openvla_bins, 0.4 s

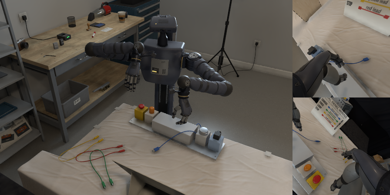R -63 -76 1565, 0 83 55, -27 53 -80, 96, tips 15 -12 123, 21 106 124, 4 106 125, -13 107 122, -28 104 102. L 170 124 1467, -42 65 63, -57 -73 38, 26, tips 15 -26 124, 24 -68 125, 7 -68 125, -10 -40 66, -21 -39 59. Base. Camera 1081, 0 -83 -55

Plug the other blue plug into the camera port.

128 128 128 128 128 128 255 128 128 128 128 128 128 128 128 128 128 128 128 128 128 128 86 148 113 81 153 114 68 128 128 128 128 128 128 128 128 128 128 128 128 128 128 128 128 128 128
